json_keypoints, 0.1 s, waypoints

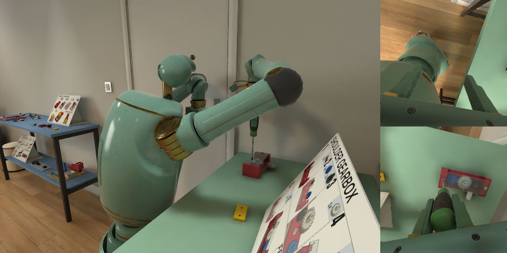R 467 -131 227, -1 1 -100, 44 90 1, 29. L 306 61 154, 0 0 -100, 63 -78 0, 75. Base. Camera -3 -829 399, 28 93 -22, 96 -30 -2
{"right": {"points": [468.5, -132.7, 347.5, 455.8, -153.0, 227.3, 477.5, -108.9, 227.7]}, "left": {"points": [306.2, 60.5, 273.8, 335.9, 23.9, 153.6, 275.8, 97.7, 154.0]}, "base": [0.0, 0.0, 0.000]}

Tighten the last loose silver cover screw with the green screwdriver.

{"right": {"points": [468.6, -132.0, 347.9, 472.2, -150.7, 227.7, 460.5, -112.4, 228.1]}, "left": {"points": [306.5, 60.1, 273.7, 336.2, 24.2, 153.3, 275.5, 97.5, 154.1]}, "base": [0.0, 0.0, 0.001]}
